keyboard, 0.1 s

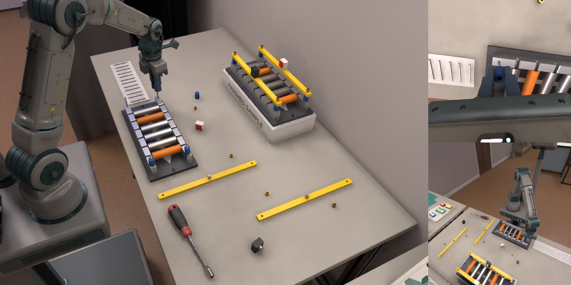R -203 743 995, 0 100 -1, 61 -1 -79, 16. Base. Camera 843, 0 72 69, 100 -1 0

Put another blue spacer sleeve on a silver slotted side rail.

> f7 x16
